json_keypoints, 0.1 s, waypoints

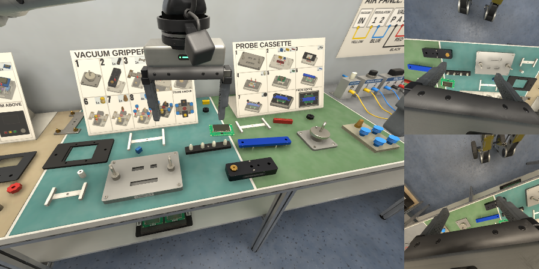R 278 -292 317, 0 0 -100, 0 100 0, 110. L 403 13 255, 0 0 -100, 0 100 0, 110. Base. Head -2 40. Camera 125 -3 437, 76 -2 -65, -3 -100 0
{"right": {"points": [278.0, -292.5, 437.2, 277.9, -357.5, 317.2, 278.1, -227.5, 317.3]}, "left": {"points": [403.3, 12.6, 375.2, 403.2, 77.6, 255.2, 403.3, -52.4, 255.2]}, "base": [0.0, 0.0, 0.000], "head": [-0.033, 0.704]}

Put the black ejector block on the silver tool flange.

{"right": {"points": [278.1, -292.5, 437.2, 278.1, -357.5, 317.2, 278.1, -227.5, 317.3]}, "left": {"points": [403.3, 12.6, 375.2, 403.3, 77.6, 255.2, 403.3, -52.4, 255.2]}, "base": [13.5, 0.0, -0.051]}
